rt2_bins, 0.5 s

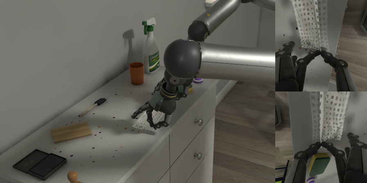R 607 -2 37, 37 0 -93, 90 24 35, 0, tips 0 -9 146, 23 77 145, 0 7 148, -23 77 145. L 569 216 37, 38 0 -93, -93 2 -38, 0, tips 0 7 145, 23 -78 145, 0 -9 148, -23 -78 145. Camera -35 1238 776, 49 -75 -45, -85 -52 -5

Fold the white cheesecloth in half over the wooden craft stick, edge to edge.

0 127 127 127 128 128 128 255 128 128 128 128 128 128 128 128 128 128 128 128 127 128 126 128 128 128 255 128 128 128 128 128 128 128 128 128 128 128 128
